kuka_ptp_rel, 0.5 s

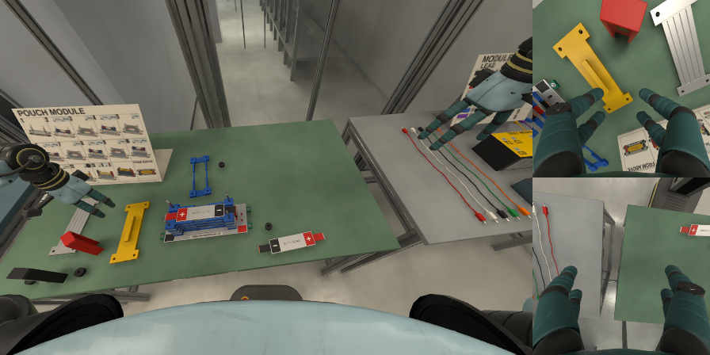R joints 90 73 -65 90 -90 115 92, 449 -439 340, 0 0 -100, -25 97 0, 112, tips 19 -66 131, 19 66 131, -19 66 131, -19 -66 131. L joints 56 95 -72 97 -89 74 70, 373 522 120, 0 -1 -100, 38 92 -1, 46, tips 19 31 131, 19 -31 131, -19 -31 131, -19 31 132. Torso joints 781. Base. Head 0 54. Camera 126 0 621, 58 0 -81, 0 -100 0

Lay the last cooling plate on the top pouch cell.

L: PTP_REL {A1 -2.61, A2 -1.43, A3 -1.47, A4 -14.31, A5 4.24, A6 -3.42, A7 -0.89}
L: GRIP(45.8)
